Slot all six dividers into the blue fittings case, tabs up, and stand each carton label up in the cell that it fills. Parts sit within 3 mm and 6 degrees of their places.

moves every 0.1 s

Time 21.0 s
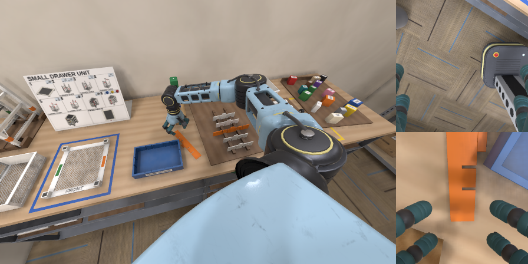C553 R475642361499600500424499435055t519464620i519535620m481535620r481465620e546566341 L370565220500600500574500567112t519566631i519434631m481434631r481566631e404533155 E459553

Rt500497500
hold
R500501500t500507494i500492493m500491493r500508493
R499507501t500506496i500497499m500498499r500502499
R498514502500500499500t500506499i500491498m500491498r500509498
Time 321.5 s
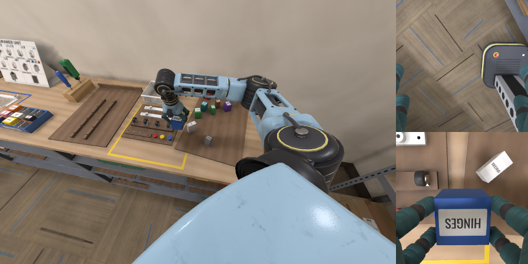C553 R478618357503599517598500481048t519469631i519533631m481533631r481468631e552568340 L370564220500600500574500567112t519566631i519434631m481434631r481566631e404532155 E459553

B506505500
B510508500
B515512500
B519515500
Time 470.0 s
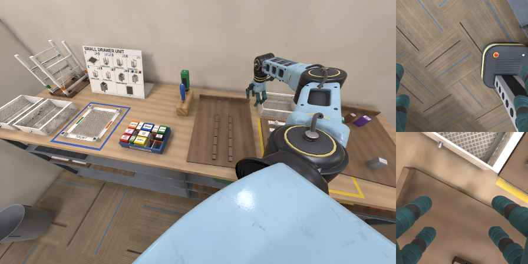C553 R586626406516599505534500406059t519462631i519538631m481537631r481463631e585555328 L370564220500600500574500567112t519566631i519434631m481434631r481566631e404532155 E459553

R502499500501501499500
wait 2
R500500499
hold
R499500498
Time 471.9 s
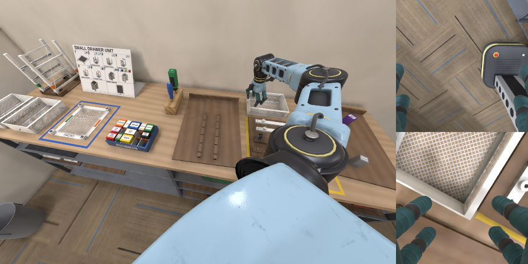C553 R586626406517598506534500406059t519462631i519538631m481537631r481463631e584555329 L370564220500600500574500567112t519566631i519434631m481434631r481566631e402532155 E459553

B458466499
B455463500
B452460500
B449458500
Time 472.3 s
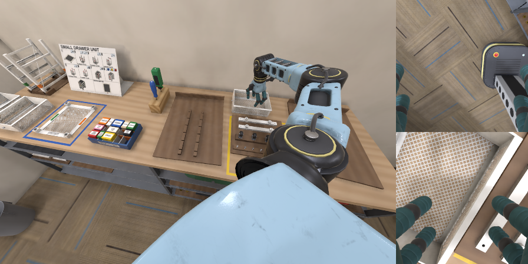C553 R586627406516598506534500406059t519462631i519538631m481537631r481463631e582555329 L370564220500600500574500567112t519566631i519434631m481434631r481566631e401532155 E459553

B447456500
B446455500
B444454499
B444453499
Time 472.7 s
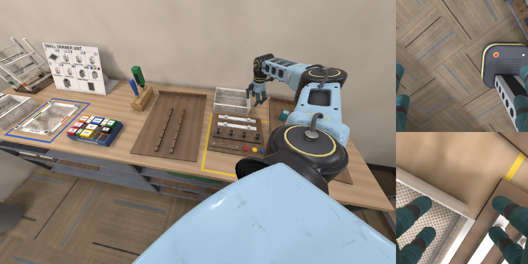C553 R586627406516598506534500406059t519462631i519538631m481537631r481463631e582555329 L370564220500600500574500567112t519566631i519434631m481434631r481566631e400532155 E459553

B444453499
B445454500
B446456500
B447457500
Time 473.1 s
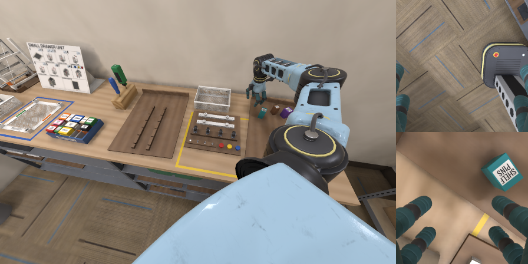C553 R586627406516599506534500406059t519462631i519538631m481537631r481463631e581555329 L370564220500600500574500567112t519566631i519434631m481434631r481566631e400532156 E459553

B449459499
B453461500
B456463500
B460466500
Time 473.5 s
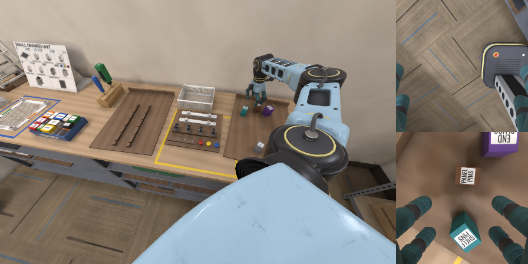C553 R586627406516599506534500406059t519462631i519538631m481537631r481463631e582555329 L370564220500600500574500567112t519566631i519434631m481434631r481566631e401531156 E459553

B464470499
B468474500
B473478500
B478482500
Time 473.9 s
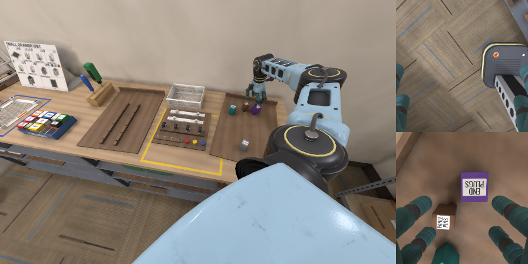C553 R585627406516599506534500406059t519462631i519538631m481537631r481463631e583555329 L370564220500600500574500567112t519566631i519434631m481434631r481566631e402532156 E458553

B483486500
B489491500
B494495500
hold
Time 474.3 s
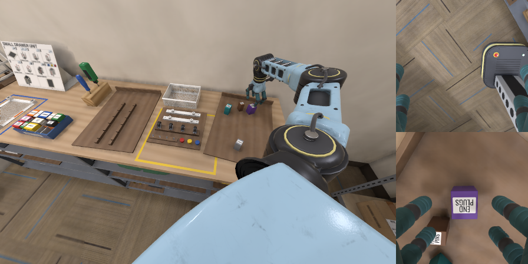C553 R585627406516599506534500406059t519462631i519538631m481537631r481463631e585555329 L370564220500600500574500567112t519566631i519434631m481434631r481566631e403532155 E458553

hold
hold
hold
hold
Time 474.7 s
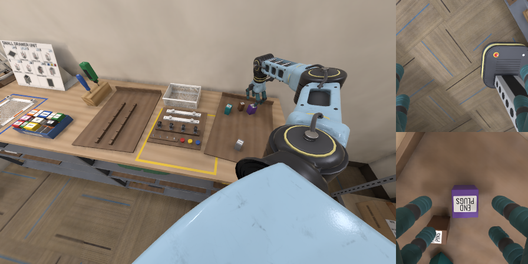C553 R586627406516598506534500406059t519462631i519538631m481537631r481463631e586555328 L370564220500600500574500567112t519566631i519434631m481434631r481566631e404532155 E459553

R503498497t500505500i500495500m500495500r500505500
R503498495
R503501495t500505500i500495500m500495500
R502505496t500503499i500495499m500495499r500505499
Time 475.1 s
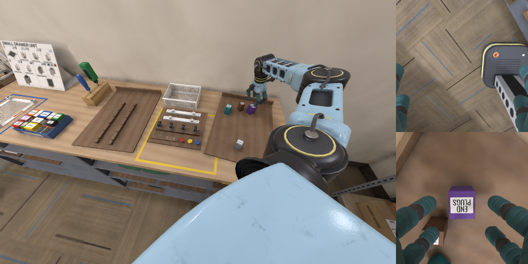C553 R587627405516598506534500406050t519467631i519533631m481533631r481467631e587554328 L370564220500600500574500567112t519566631i519434631m481434631r481566631e404532155 E459553

R502505497t500510498i500485497m500485497r500515497
Rt500501500i500499500m500499500r500501500
R501501499
hold
